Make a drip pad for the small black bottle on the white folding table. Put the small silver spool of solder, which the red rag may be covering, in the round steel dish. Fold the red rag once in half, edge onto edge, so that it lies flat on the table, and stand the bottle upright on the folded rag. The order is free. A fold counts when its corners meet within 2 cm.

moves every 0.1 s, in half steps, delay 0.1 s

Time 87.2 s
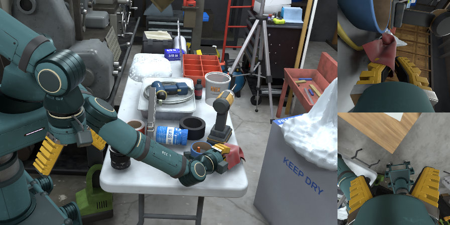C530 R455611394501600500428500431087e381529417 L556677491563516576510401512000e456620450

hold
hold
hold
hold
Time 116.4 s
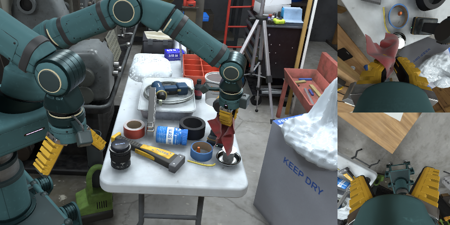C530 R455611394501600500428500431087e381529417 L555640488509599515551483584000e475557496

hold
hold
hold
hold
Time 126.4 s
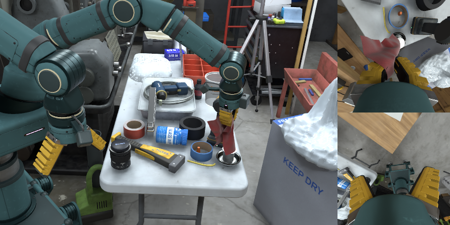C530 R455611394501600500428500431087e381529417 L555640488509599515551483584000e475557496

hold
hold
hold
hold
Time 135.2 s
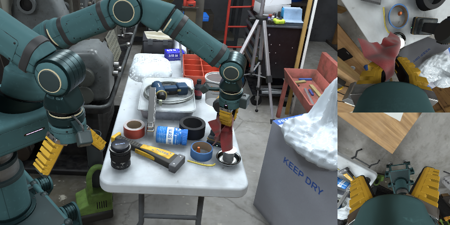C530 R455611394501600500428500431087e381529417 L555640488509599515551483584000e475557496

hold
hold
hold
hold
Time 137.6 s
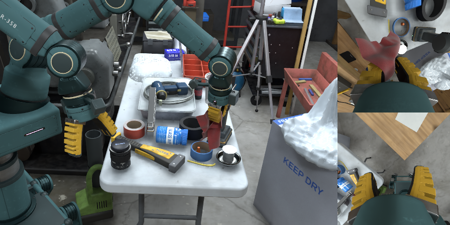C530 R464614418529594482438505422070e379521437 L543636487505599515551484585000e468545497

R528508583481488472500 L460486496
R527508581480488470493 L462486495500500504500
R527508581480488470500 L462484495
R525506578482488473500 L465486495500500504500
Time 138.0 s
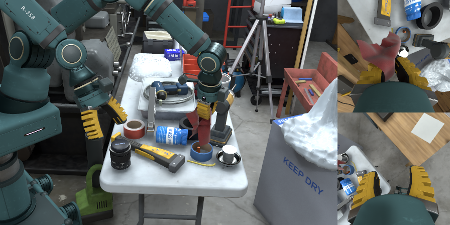C530 R470615436551582473447505415059e381522464 L534632485503599516551485584000e463538497

R516500546488492484500 L477492497
R506500515e499508531
Re501496490
Re501494483 L501500497
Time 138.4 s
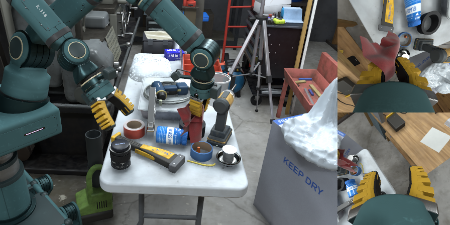C530 R473616445560574470451504413059e381525475 L530631485502599516552486584000e461537498

Re500494484
Re499494479 L500500500
Re500494472
Re501492467
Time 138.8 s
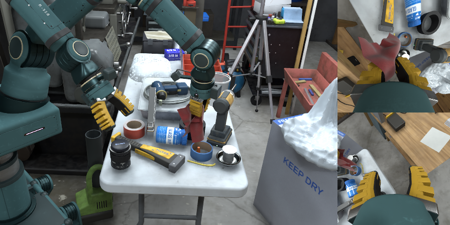C530 R473616445560574470451504413059e381524470 L530631485501599516552486584000e462537498

Re502492460
Re502492452
Re502494445
R502500508498498497494e503498459 L497498499
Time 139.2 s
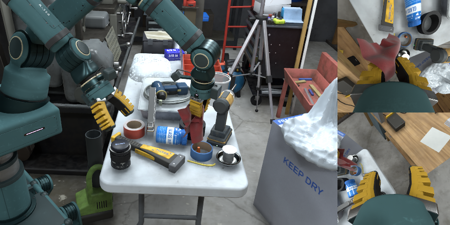C530 R473616444560574470451504413059e382522460 L530631485501599516552486584000e462537498

R511502535492494486500e507506512 L487494498
R520506562485492479488e513516546 L478490499501500502500
R526506580482488473500 L476490498
R530506582481488472493 L477492497499498503500
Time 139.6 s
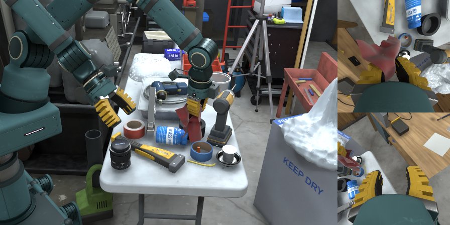C530 R476617454569564468456502410049e384525466 L527629485501599516552486584000e459534498

R528506583480488470500 L485494497
R526506580483488471500 L496498500
R518506554489490481500e523524519
R506502518e519508477
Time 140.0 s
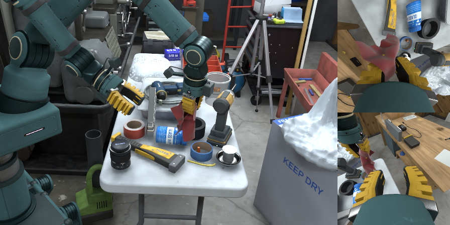C530 R482618471584544467464498407043e390531474 L524628484500599516551486585000e458533499

R499500498e519502449
R499500498500500500500e519504442 L499500498
Re519506445
Re519508445
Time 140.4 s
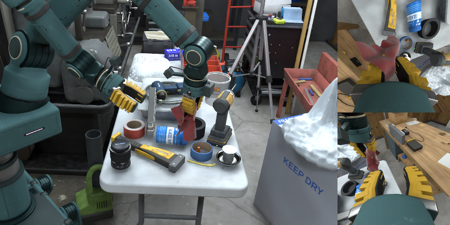C530 R482618472584542467465498406043e394532463 L524629484500599516551486585000e458533499

R508502514496496493494e522518471
R521506543487492482500e529534518 L500500500
R534512557485490479492e533544543
R542516540490492483500
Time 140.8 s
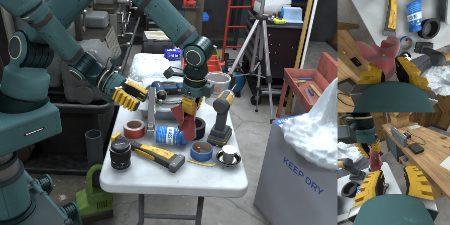C530 R485619478589533469468495405039e400538463 L524629484500599516551486585000e458533499

R550520514494496490500
R554524494
R552524486
R546520484
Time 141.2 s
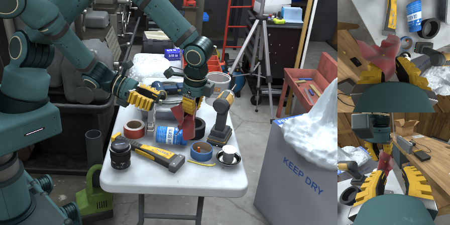C530 R496624481591526469470493405037e406548465 L524628484500599516551486585000e458533499

R531514489
hold
hold
hold
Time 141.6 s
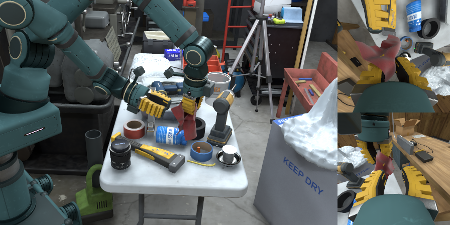C530 R502626479591526469470493405037e408551465 L524628484500599516551486585000e458533499

hold
hold
hold
hold
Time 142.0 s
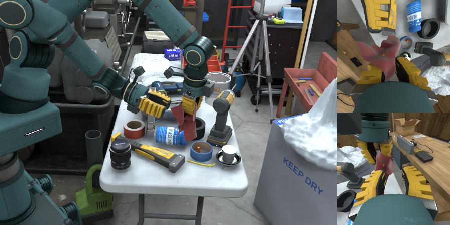C530 R502626479591526469470493405037e408551465 L524628484500599516551486585000e458533499

hold
hold
hold
hold
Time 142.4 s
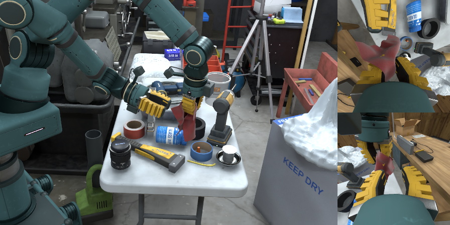C530 R502626479591526469470493405037e408551465 L524628484500599516551486585000e458533499

hold
hold
hold
hold
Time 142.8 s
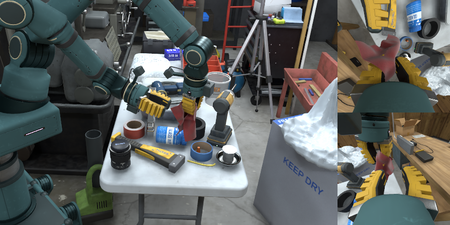C530 R502626479591526469470493405037e408551465 L524628484500599516551486585000e458533499

hold
hold
hold
hold
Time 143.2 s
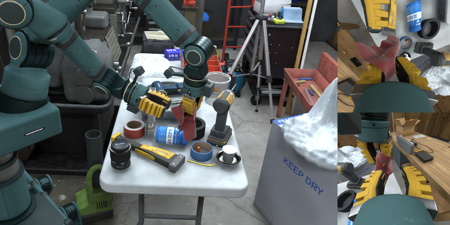C530 R502626479591526469470493405037e408551465 L524628484500599516551486585000e458533499

hold
hold
hold
hold
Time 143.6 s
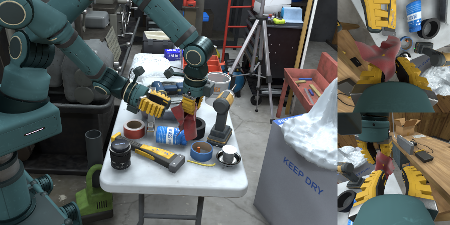C530 R502626479591526469470493405037e408551465 L524628484500599516551486585000e458533499

hold
hold
hold
hold
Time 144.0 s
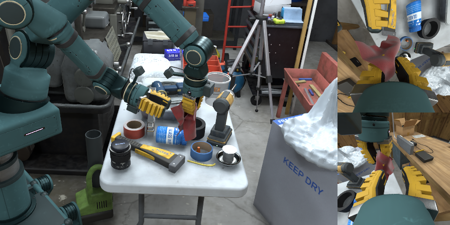C530 R502626479591526469470493405037e408551465 L524628484500599516551486585000e458533499

hold
hold
hold
hold
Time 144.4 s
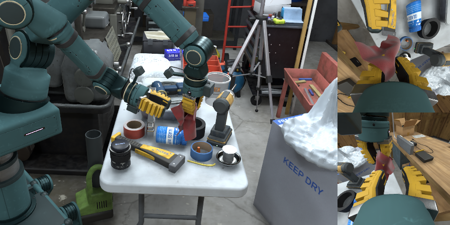C530 R502626479591526469470493405037e408551465 L524628484500599516551486585000e458533499

hold
hold
hold
hold
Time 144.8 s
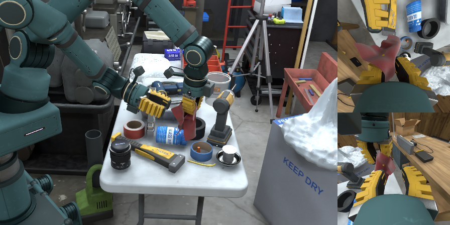C530 R502626479591526469470493405037e408551465 L524628484500599516551486585000e458533499

hold
hold
hold
hold
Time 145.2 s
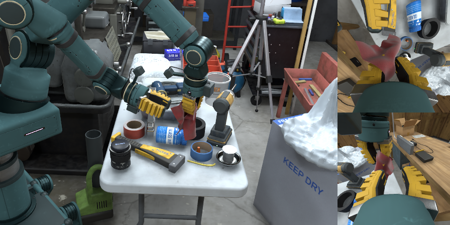C530 R502626479591526469470493405037e408551465 L524628484500599516551486585000e458533499

hold
hold
hold
hold
